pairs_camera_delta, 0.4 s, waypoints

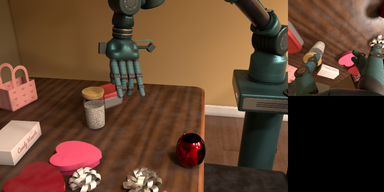R -76 -34 876, -9 93 36, 41 36 -84, 91, tips 0 -56 145, 35 97 134, 12 54 146, -12 53 146, -35 102 129. Camera 508, -2 -91 -41

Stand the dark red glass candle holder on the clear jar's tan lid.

position x=+120 y=+57 z=-70 rotation rx=-0.3 ry=-0.1 rz=+0.5 grip=+1 thumb thumb_x=+0 thumb_y=-1 thumb_z=+0 index index_x=+0 index_y=+3 index_z=-3 middle middle_x=+0 middle_y=+0 middle_z=+0 ring ring_x=+0 ring_y=+0 ring_z=+0 little little_x=+0 little_y=+0 little_z=+0
